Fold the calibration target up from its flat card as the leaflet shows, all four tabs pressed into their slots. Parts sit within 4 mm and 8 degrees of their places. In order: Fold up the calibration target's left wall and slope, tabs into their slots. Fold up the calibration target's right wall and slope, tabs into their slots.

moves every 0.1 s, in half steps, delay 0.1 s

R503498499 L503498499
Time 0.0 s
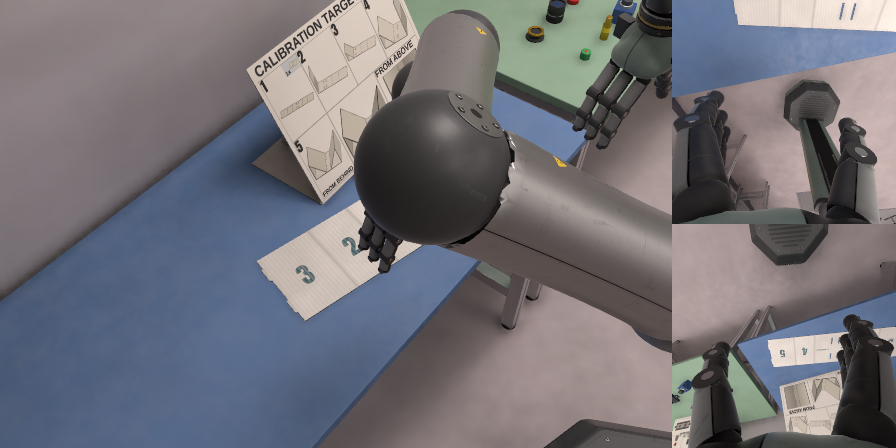C551 R602675440500600500416500445126t500425645i523574647m500574647r477574647e668595470 L522683395500600500584500555126t500576645i523426647m500426647r477426647e516581325

B501505501
B505516503
B510530505
B514542507
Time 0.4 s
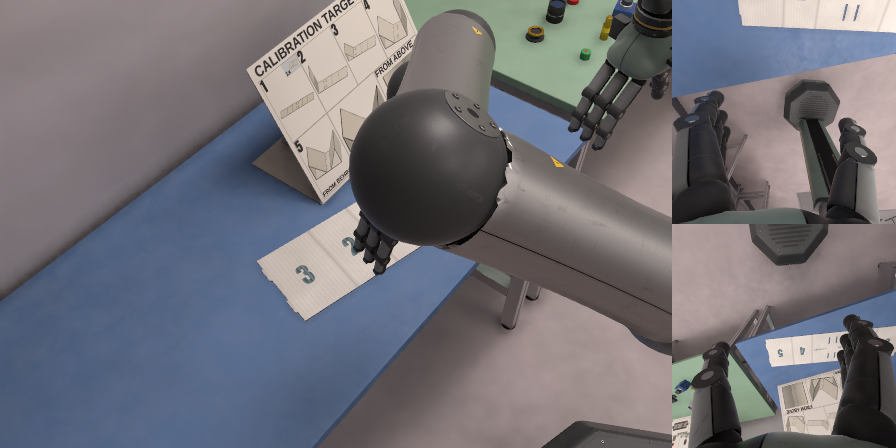C551 R598675439499600500417499445126t500425645i523574647m500574647r477574647e664595469 L519682393499600500584501555126t500576645i523426647m500426647r477426647e513581324

B516551508
B517552508
B515546508
B511537507
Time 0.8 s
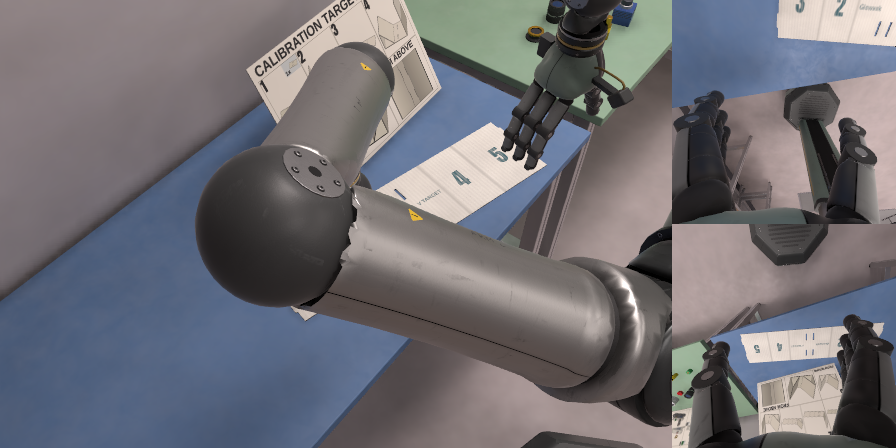C551 R571675430501600500418501443126t500425645i523574647m500574647r477574647e641595464 L493683383500600500582500557126t500576645i523426647m500426647r477426647e493581316

B507522504
hold
hold
hold
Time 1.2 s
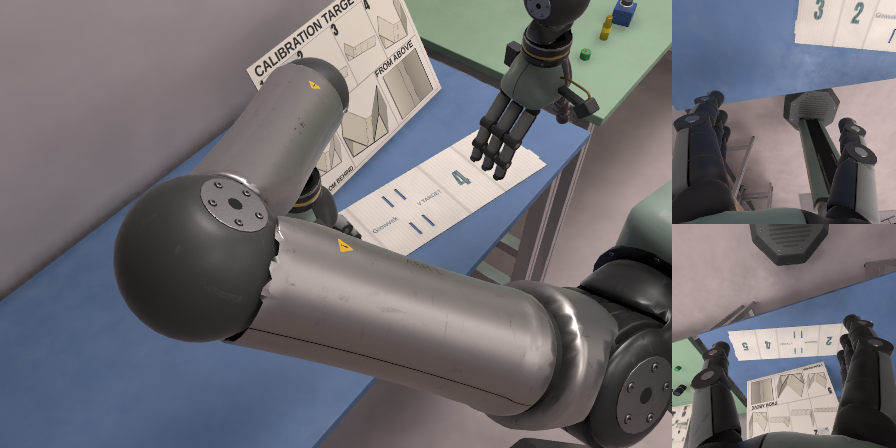C551 R563675428500600500418500442126t500425645i523574647m500574647r477574647e629595461 L486683380500600500582500558126t500576645i523426647m500426647r477426647e482580311

hold
hold
hold
hold
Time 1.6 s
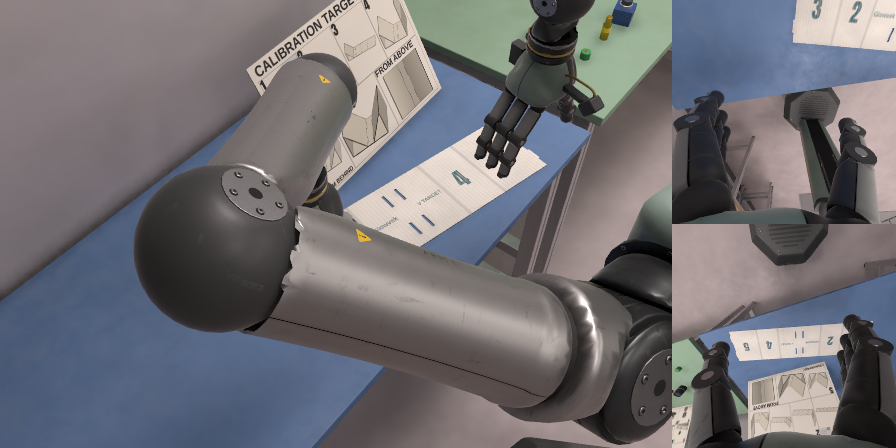C551 R564675428500600500418500442126t500425645i523574647m500574647r477574647e629595461 L486683380500600500582500558126t500576645i523426647m500426647r477426647e482581311

hold
hold
hold
hold
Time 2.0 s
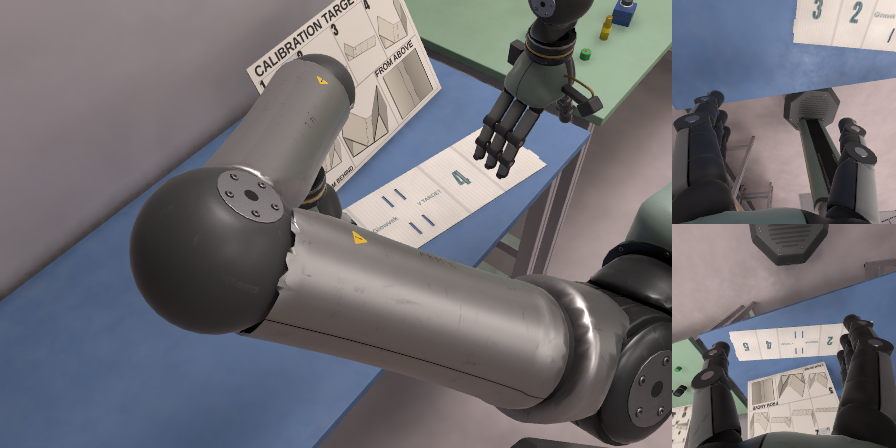C551 R564675428500600500418500442126t500425645i523574647m500574647r477574647e629595461 L486683380500600500582500558126t500576645i523426647m500426647r477426647e482581310

L499498497500498500500
L496498494500496500500
L492496493502492501500
L489492490503490499500
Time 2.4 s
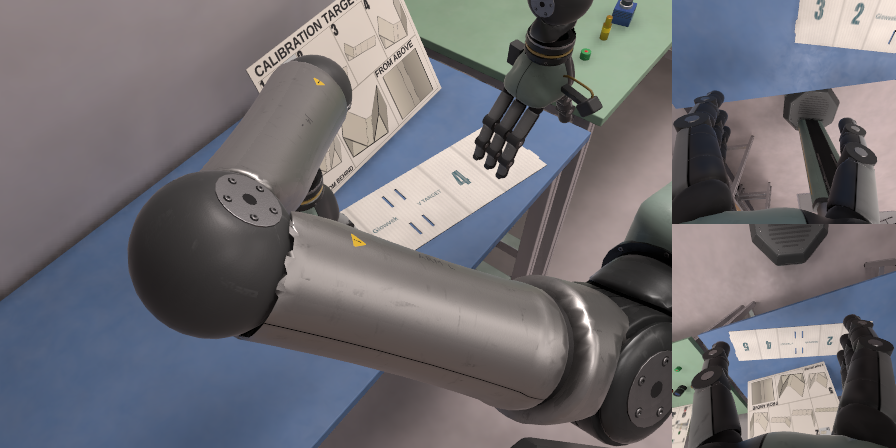C551 R564675428500600500418500442126t500425645i523574647m500574647r477574647e629595461 L485683380500600500580500560126t500576645i523426647m500426647r477426647e482581310

L484492486503486499500e503500480
L478492484504482499500e504500476
L475492481504478499500e502504471
L473492476505476498500e499508466
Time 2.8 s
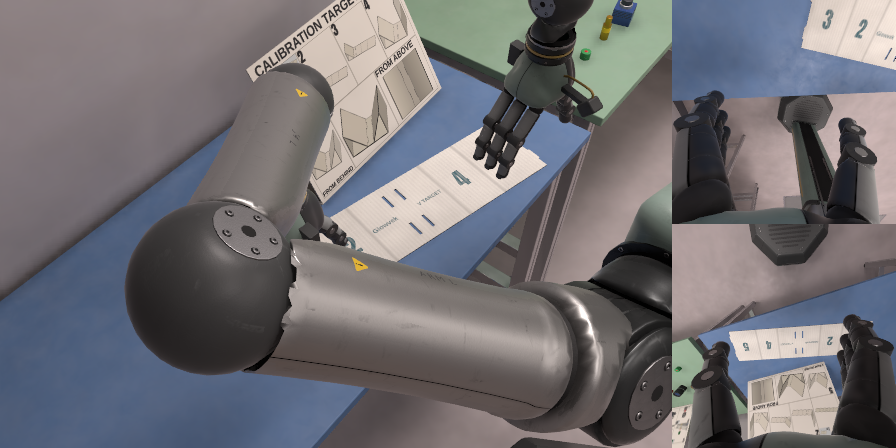C551 R564675428500600500418500442126t500425645i523574647m500574647r477574647e629595461 L481681377501600503572497569126t500576645i523426647m500426647r477426647e483582305

L471492473505474498500e499512461
L471494473506472496500e499516460
L470496470508468494500e501520456
L471498467509466493500e504522453
